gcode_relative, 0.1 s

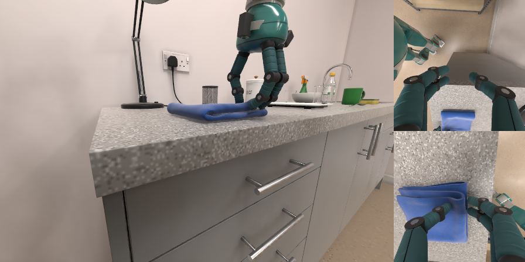R 498 -8 946, 8 8 -99, -72 -68 -11, 30, tips 0 -24 145, 12 23 146, -12 22 146. L 282 298 1036, 0 0 -100, 71 70 0, 36, tips 0 27 145, 12 -26 146, -12 -26 147. Camera 185 22 950, 95 23 -22, 24 -97 0

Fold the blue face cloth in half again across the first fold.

T1 G91 G1 X0.4 Y0.2 Z0.0 A0.0 B0.0 C0.0 S29.0
T1 M100 (thumb) 0.0 2.1 0.0
T1 M100 (index) 0.0 -2.2 0.0
T1 M100 (middle) 0.0 -1.7 -0.1
T2 G91 G1 X0.0 Y0.0 Z0.0 A0.0 B0.0 C0.0 S36.3
